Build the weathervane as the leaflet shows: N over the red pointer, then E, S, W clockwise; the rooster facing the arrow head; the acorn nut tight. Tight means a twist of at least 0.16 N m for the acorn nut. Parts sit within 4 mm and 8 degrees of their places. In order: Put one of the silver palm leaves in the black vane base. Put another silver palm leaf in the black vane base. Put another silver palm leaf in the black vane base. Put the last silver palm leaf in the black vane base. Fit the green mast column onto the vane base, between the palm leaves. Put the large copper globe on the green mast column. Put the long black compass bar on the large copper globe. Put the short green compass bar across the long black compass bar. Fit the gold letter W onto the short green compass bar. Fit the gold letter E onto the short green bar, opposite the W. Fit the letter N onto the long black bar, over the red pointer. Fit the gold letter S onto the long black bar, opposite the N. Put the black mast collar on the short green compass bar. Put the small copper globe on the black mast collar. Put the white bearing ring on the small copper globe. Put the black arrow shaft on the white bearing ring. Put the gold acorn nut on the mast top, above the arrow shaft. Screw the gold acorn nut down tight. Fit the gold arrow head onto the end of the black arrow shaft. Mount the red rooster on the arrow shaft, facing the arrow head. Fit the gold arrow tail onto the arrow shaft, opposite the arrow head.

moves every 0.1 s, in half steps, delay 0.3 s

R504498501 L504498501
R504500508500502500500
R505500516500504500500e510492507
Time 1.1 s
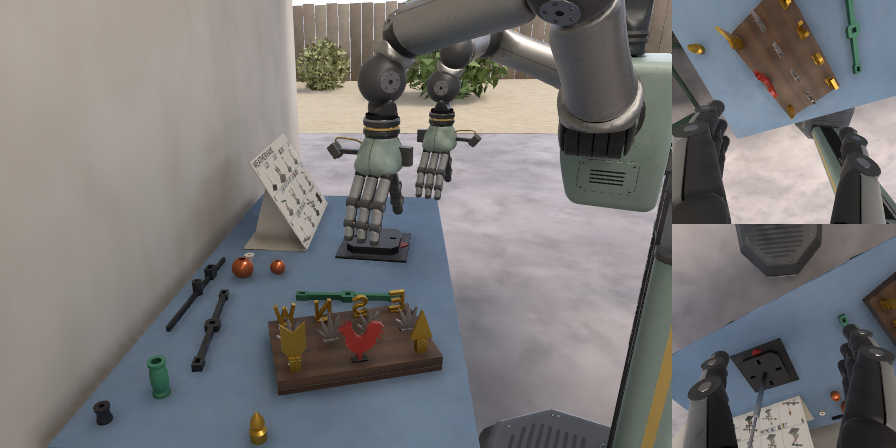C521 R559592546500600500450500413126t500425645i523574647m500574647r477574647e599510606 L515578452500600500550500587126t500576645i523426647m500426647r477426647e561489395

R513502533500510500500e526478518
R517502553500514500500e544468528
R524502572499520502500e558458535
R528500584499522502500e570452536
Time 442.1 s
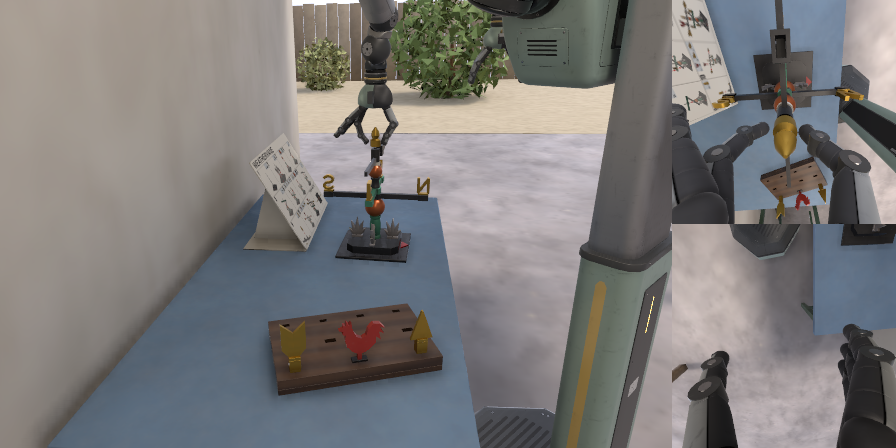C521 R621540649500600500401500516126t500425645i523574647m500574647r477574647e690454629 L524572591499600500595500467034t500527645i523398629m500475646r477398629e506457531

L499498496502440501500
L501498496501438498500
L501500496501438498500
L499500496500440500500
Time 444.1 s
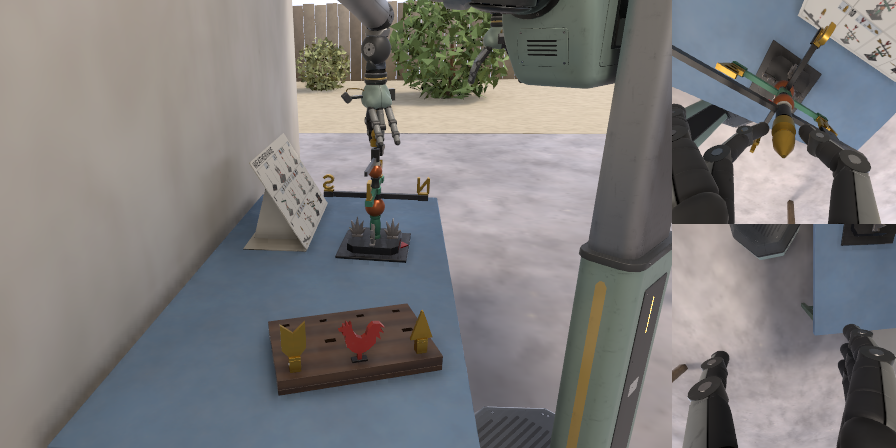C521 R621540649500600500401500516126t500425645i523574647m500574647r477574647e690454629 L524572590500600500463500593034t500527645i523397629m500475646r477398629e498475526

L501500496500438500500
L501498498502440501500
L499498496502442501500
L499498496501448498500
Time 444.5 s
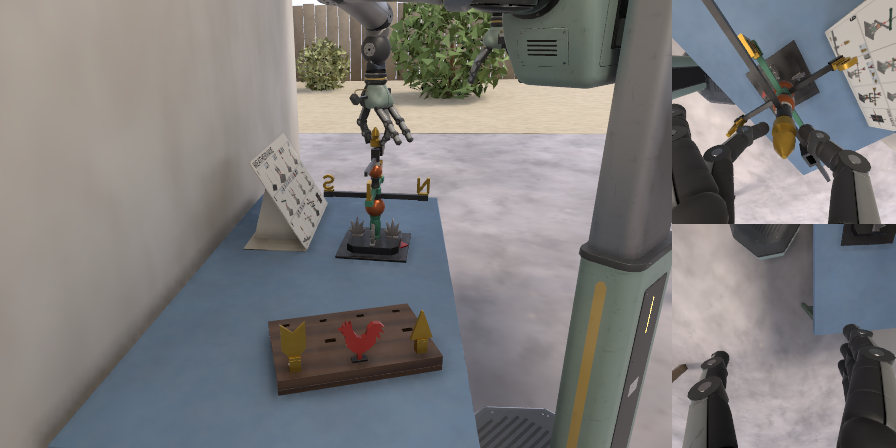C521 R621540649500600500401500516126t500425645i523574647m500574647r477574647e690454629 L524572590500600500425500566034t500527645i523397629m500475646r477398629e497478526

L501498496501466498500
hold
hold
hold
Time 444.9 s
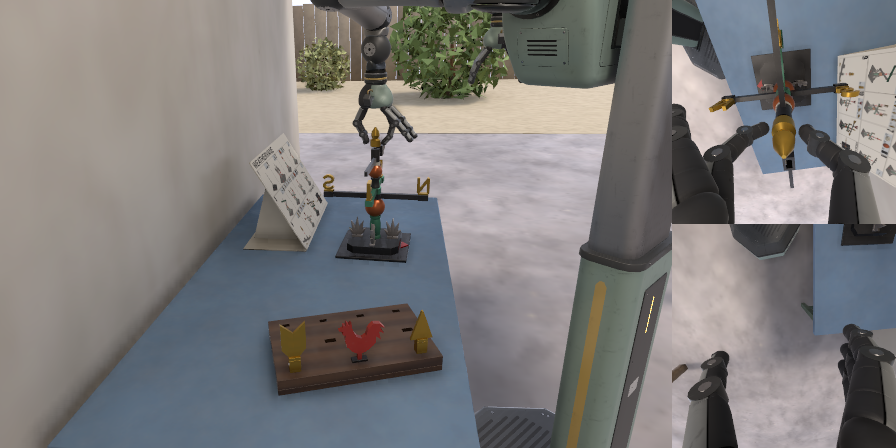C521 R621540649500600500401500516126t500425645i523574647m500574647r477574647e690454629 L524572590500600501406500535034t500527645i523397629m500475646r477398629e496481525

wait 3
Lt500498500m500502500
Lt500495500m500505500
hold
Lt500495500m500504500
Lt500495500m500504500
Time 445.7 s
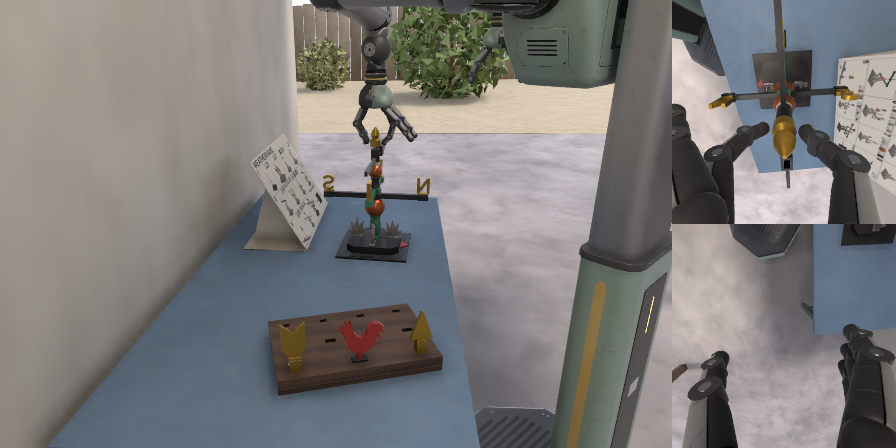C521 R621540649500600500401500516126t500425645i523574647m500574647r477574647e690454629 L524572590500600501406500534031t500525645i523397629m500477646r477398629e496481525

Lt500501500m500505500
Lt500498499m500503499
Lt500495498i500504503m500508497r500503503
Lt500491497i500506505m500512495r500506505
Li500506505r500506505
Lt500491498i500506505m500512496r500506505
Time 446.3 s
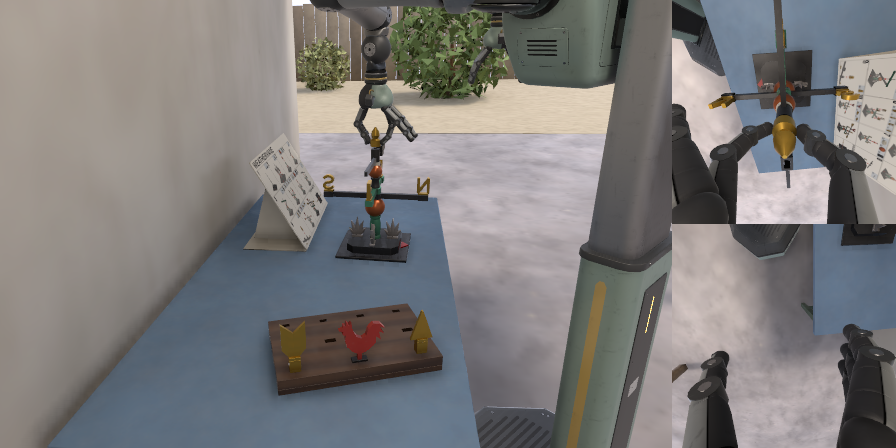C521 R621540649500600500401500516126t500425645i523574647m500574647r477574647e690454629 L524572590500600501406500534024t500522645i523398630m500481646r477398629e496481525

Li500506505r500506505
Li500507505r500507505
Li500507504r500507505
Lt500492497i500507504r500507504
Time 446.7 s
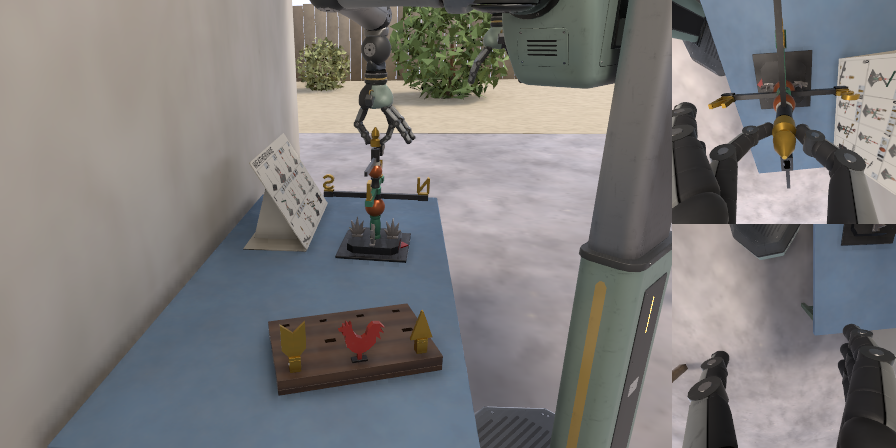C521 R621540649500600500401500516126t500425645i523574647m500574647r477574647e690454629 L524572590500600501406500534022t500521645i523406636m500481646r477405635e496481525

Li500507504r500506504
Li500507504r500505503
Li500507504r500504502
hold
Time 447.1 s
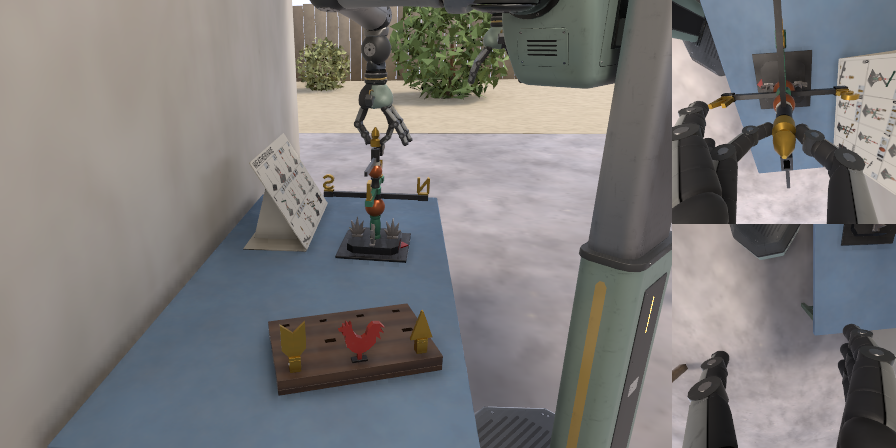C521 R621540649500600500401500516126t500425645i523574647m500574647r477574647e690454629 L524572590500600501406500534022t500521645i523414641m500481646r477413641e496481525

hold
Li500502501r500503501
hold
Li500501500r500503501
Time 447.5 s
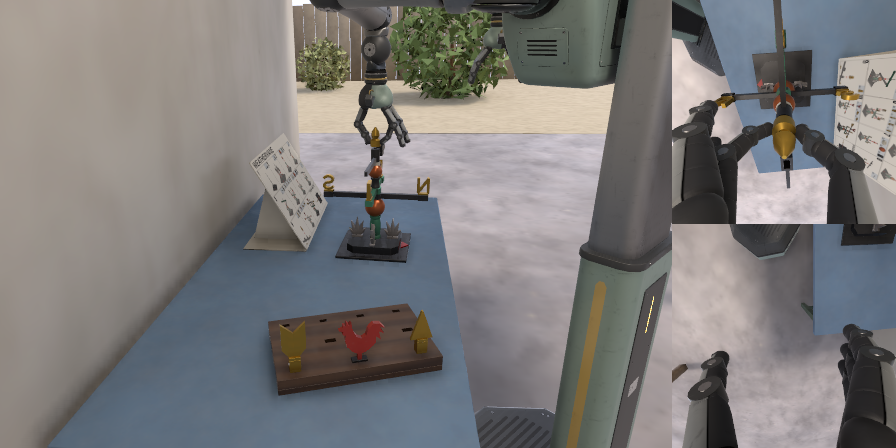C521 R621540649500600500401500516126t500425645i523574647m500574647r477574647e690454629 L524572590500600501406500534022t500521645i523421645m500481646r477419644e496481525

Lr500503501
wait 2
L499498497500508500500
L499498497500536500500
L499498496500564500500
L499498496499576502500
L501498496499580502500
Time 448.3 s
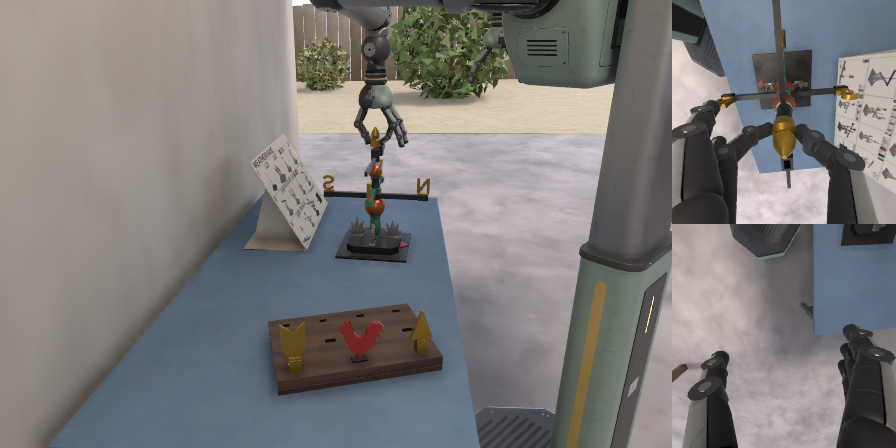C521 R621540649500600500401500516126t500425645i523574647m500574647r477574647e690454629 L524572590500600501408500540022t500521645i523422645m500481646r477423645e496480525

L501498496500580500500
L499498496500578500500
L501498496500580500500
L501498496500578500500
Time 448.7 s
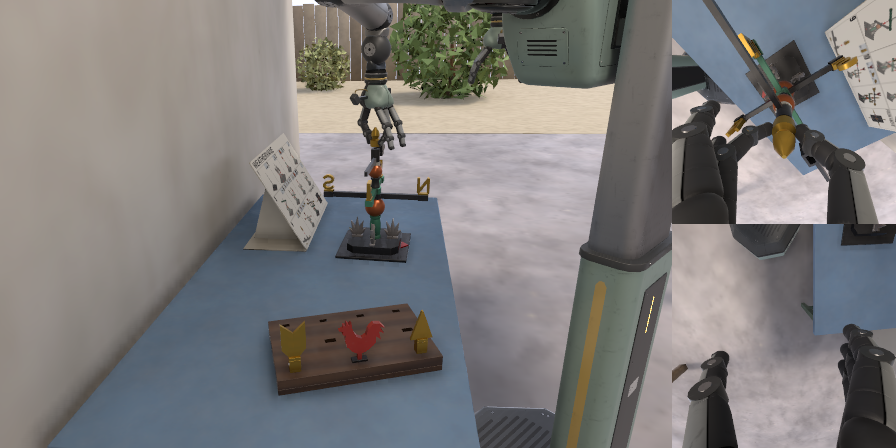C521 R621540649500600500401500517126t500425645i523574647m500574647r477574647e690454629 L524572590500600500444500583022t500521645i523422645m500481646r477423645e497477526

L501498496500578500500
L499498496500578500500
L499498496502578501500
L501498496502580501500
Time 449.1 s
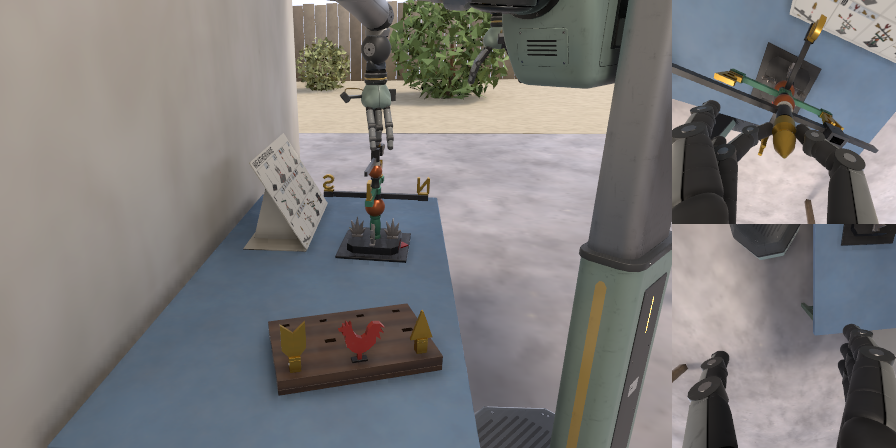C521 R621540649500600500401500516126t500425645i523574647m500574647r477574647e690454629 L524572590500600500502500600022t500521645i523422645m500481646r477423645e498474527

L501498496500580500500
L501498496500578500500
L499498497500578500500
L501498496500576500500
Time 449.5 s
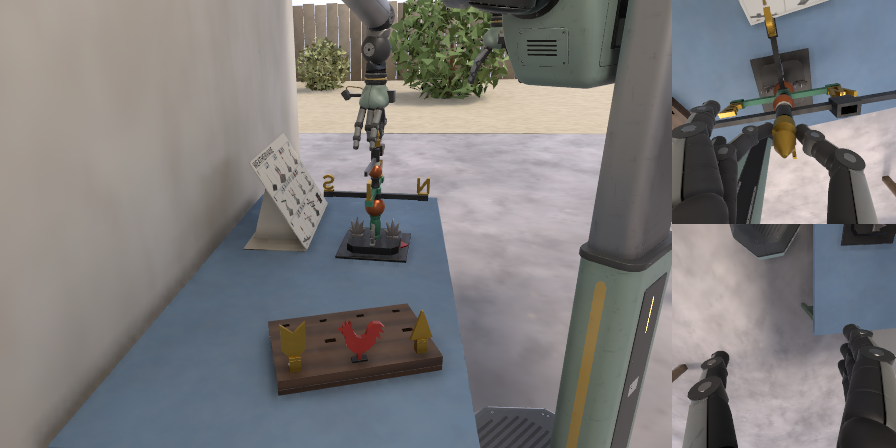C521 R621540649500600500401500516126t500425645i523574647m500574647r477574647e690454629 L524572590500600500558500582022t500521645i523422645m500481646r477423645e499471527

L501498496500578500500
L499498496500578500500
L501498496500578500500
L501498496500578500500
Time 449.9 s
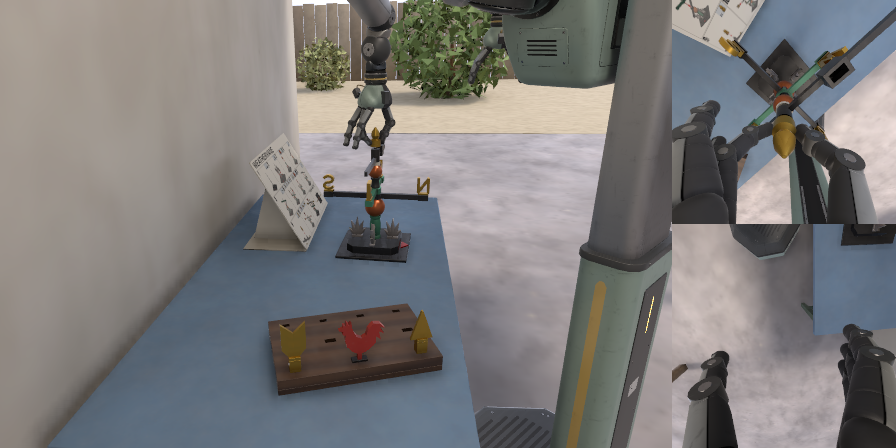C521 R621540649500600500401500516126t500425645i523574647m500574647r477574647e690454629 L524572590500600500594500535022t500521645i523422645m500481646r477423645e500467528

L501498496500572500500
L499498496500542500500
hold
hold
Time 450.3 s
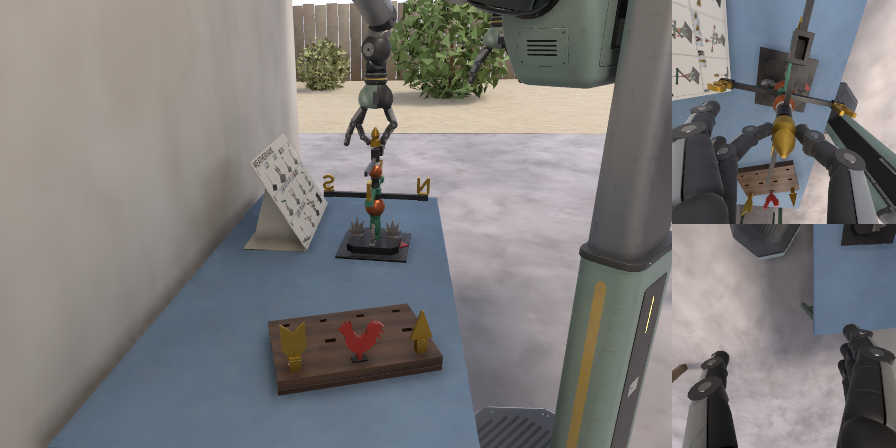C521 R621540649500600500401500517126t500425645i523574647m500574647r477574647e690454629 L524572590500600500597500477022t500521645i523422645m500481646r477423645e502463529

L499498496500500500500
Lt500496499m500506498
Lt500501500m500500501
Lm500499500
Lt500501500
Lt500501500m500499499
Lt500502500m500499500
Lt500504500m500496500
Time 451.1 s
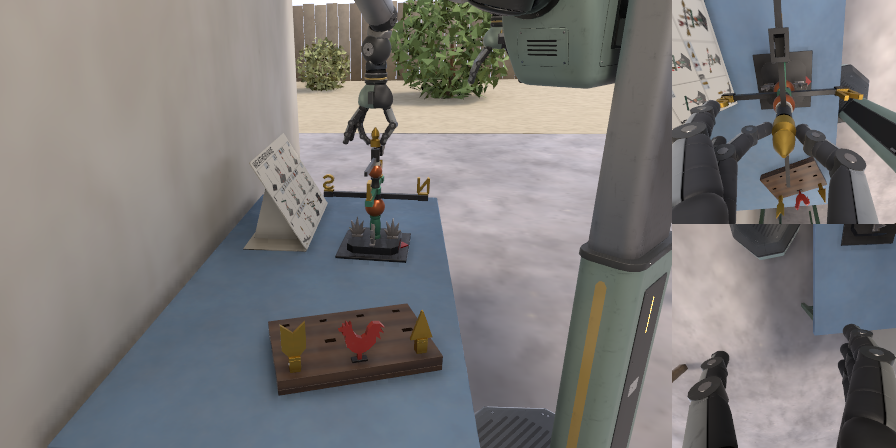C521 R621540649500600500401500516126t500425645i523574647m500574647r477574647e690454629 L524572590500600500594500466026t500522645i523422645m500479647r477423645e502462529

Lm500497500
Li500489494m500497500r500489494
Li500484491r500483491
Li500484490
Li500486490r500488492
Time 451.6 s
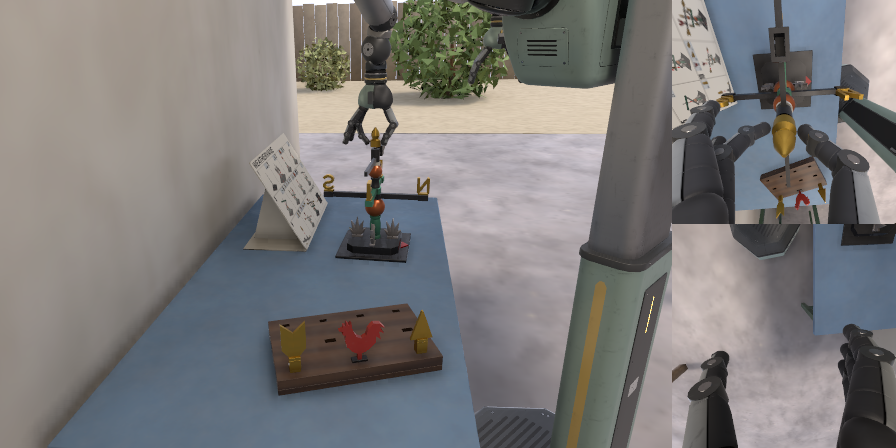C521 R621540649500600500401500516126t500425645i523574647m500574647r477574647e690454629 L524572590500600500594500466032t500526645i523420644m500476647r477421644e502462529

Li500490493r500491492
Li500493495r500492494
hold
Li500499499r500497498
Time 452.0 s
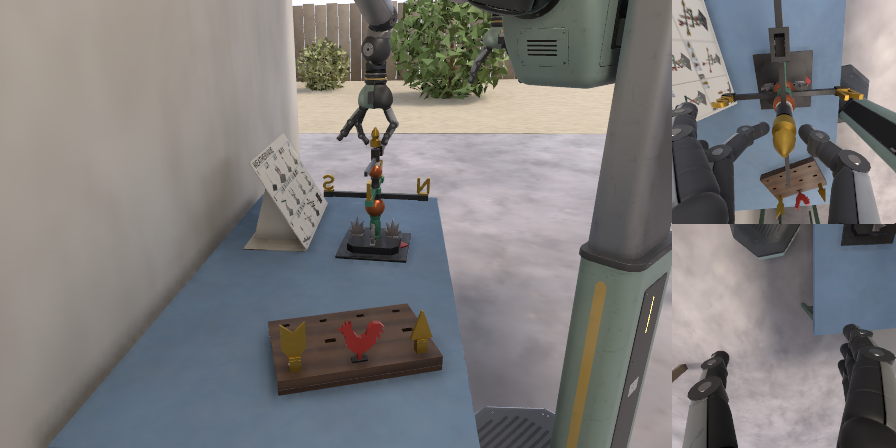C521 R621540649500600500401500516126t500425645i523574647m500574647r477574647e690454629 L524572590500600500594500466033t500526645i523401632m500475647r477403634e502462529

hold
hold
Li500498498
hold
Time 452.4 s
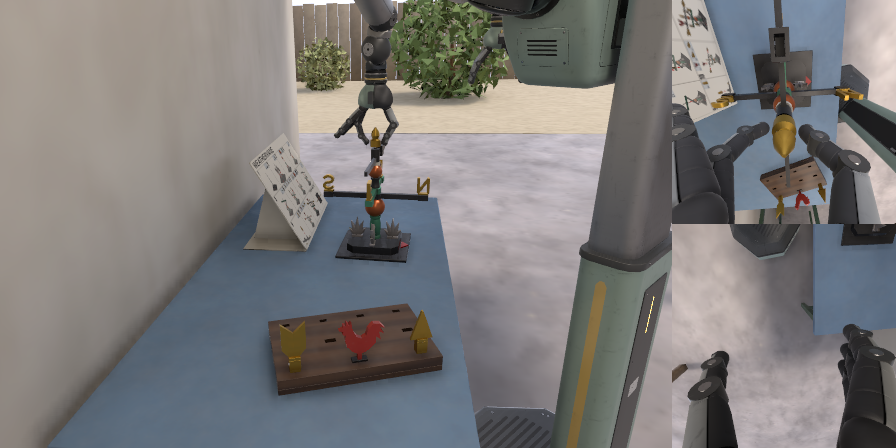C521 R621540649500600500401500516126t500425645i523574647m500574647r477574647e690454629 L524572590500600500594500466033t500526645i523399631m500475647r477397629e502462529

Li500497497
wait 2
L501498498500484500500
L501498498500458500500
L501500498502444501500
L499500496502440501500
L499500496501438498500
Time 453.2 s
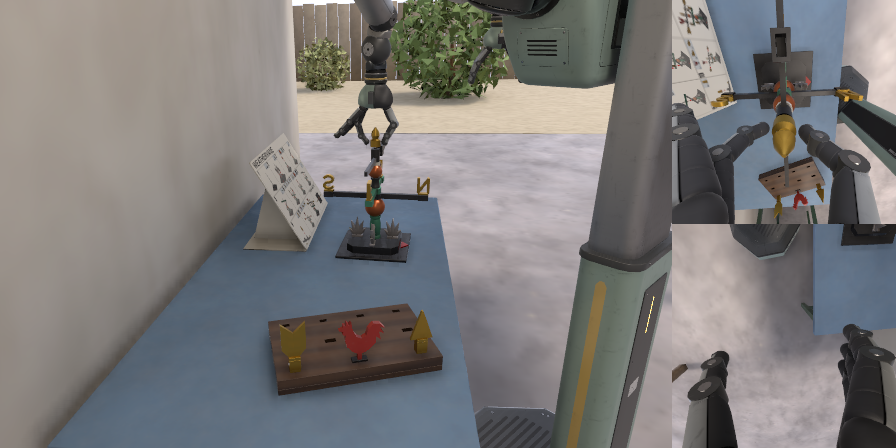C521 R621540649500600500401500516126t500425645i523574647m500574647r477574647e690454629 L524572591500600500597500474033t500526645i523400631m500475647r477397629e502464529

L501498496501438498500
L501498496500440500500
L499498496500440500500
L499498497500440500500
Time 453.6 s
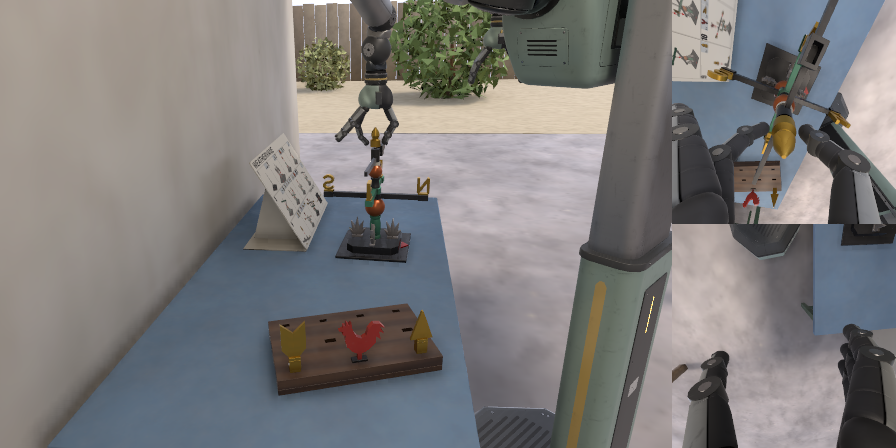C521 R621540649500600500401500516126t500425645i523574647m500574647r477574647e690454629 L524573590500600500598500520033t500526645i523400631m500475647r477397629e500467528

L501500496500440500500
L501498496500440500500
L499498497500438500500
L501498498502440501500
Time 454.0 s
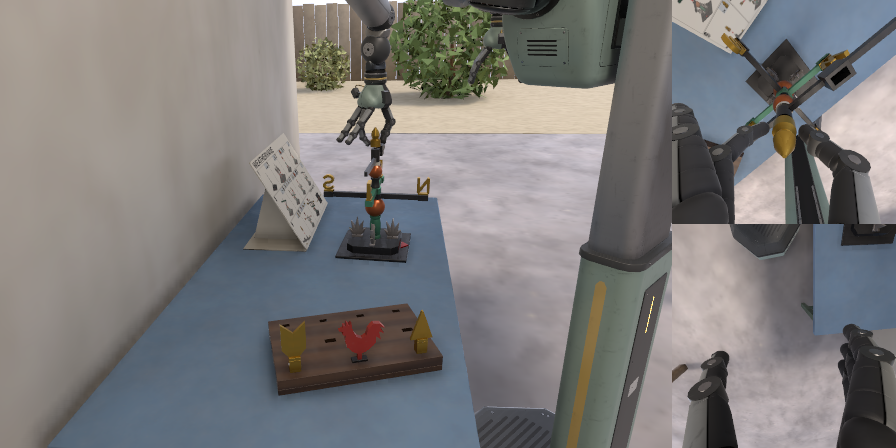C521 R621540649500600500401500516126t500425645i523574647m500574647r477574647e690454629 L524572590500600500579500562033t500526645i523400631m500475647r477397629e499471527

L501500496500440500500
L499498497500440500500
L499498497500440500500
L499498496500440500500
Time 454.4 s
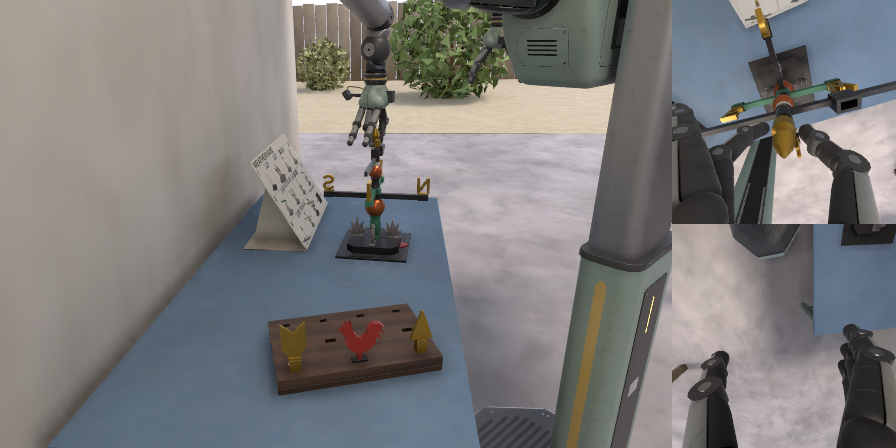C521 R621540649500600500401500516126t500425645i523574647m500574647r477574647e690454629 L524572590500600500542500591033t500526645i523400631m500475647r477397629e498474527

L499500496500438500500
L501500496502440501500
L501498496503440499500
L501498496501440498500
